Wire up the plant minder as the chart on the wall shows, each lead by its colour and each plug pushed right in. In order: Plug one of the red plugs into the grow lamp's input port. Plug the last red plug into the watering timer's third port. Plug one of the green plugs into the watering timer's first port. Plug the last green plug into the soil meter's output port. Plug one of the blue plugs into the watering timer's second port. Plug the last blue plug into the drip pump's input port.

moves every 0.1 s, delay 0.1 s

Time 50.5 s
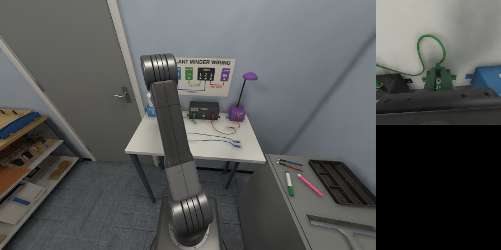C541 R475643444503594535400500509009e481530352 E501541

R502499504
R502499504
R502498505
R502499505
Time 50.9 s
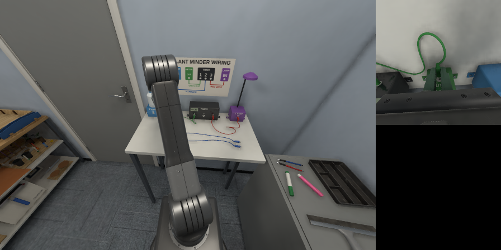C541 R476642446503594535400500509009e481531353 E501541

R502499506
R503499505
R502499505
R503500506
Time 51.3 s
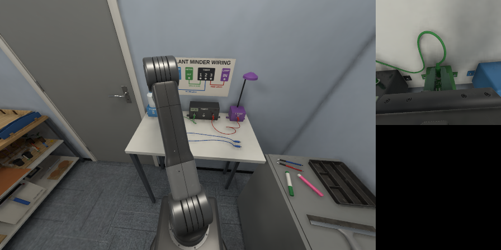C540 R476642448503594534400499509009e482532355 E501541

R503500507
R503499508
R503499507
R503499507
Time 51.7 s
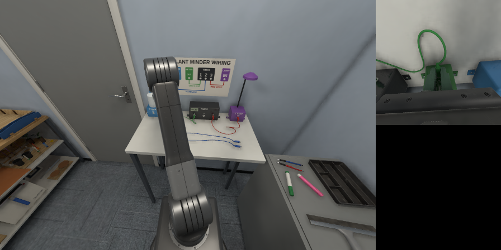C540 R476642450503594534400500509009e482533356 E501541

R503499509
R501500500501500500500
R502499500
hold
